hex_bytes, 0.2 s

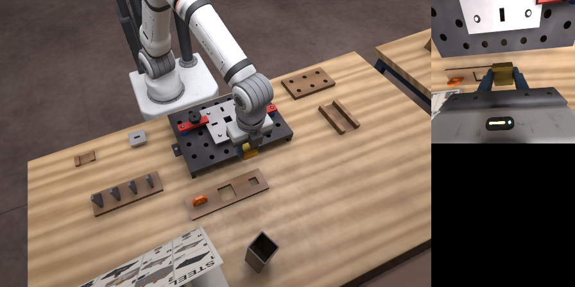R 61 631 398, 0 100 0, 92 0 38, 42. Base. Camera 1522, -4 83 55, 100 5 0

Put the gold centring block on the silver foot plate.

A7981F729800800800B4B800800800
